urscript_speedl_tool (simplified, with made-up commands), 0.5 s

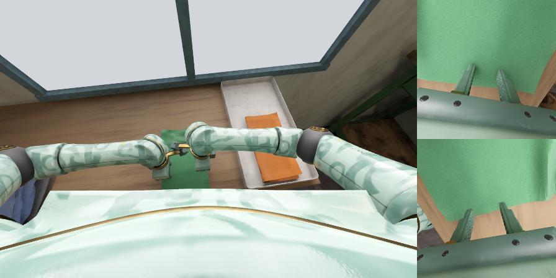R -27 582 183, -4 100 0, -11 0 99, 47. L -160 611 159, 2 100 0, 12 0 -99, 40. Base. Head 0 64. Camera 1405, 0 90 44, 100 0 0

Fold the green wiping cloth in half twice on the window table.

right: speedl(in_tool([-0.056, 0.079, -0.024, -0.01, 0.56, -0.01]), a=5)
right: rq_move(113)
left: speedl(in_tool([0.000, 0.000, 0.000, 0.00, 0.00, 0.00]), a=5)
left: rq_move(162)
set_base([0.000, 0.000, 0.000])
set_head([0.00, 0.00])
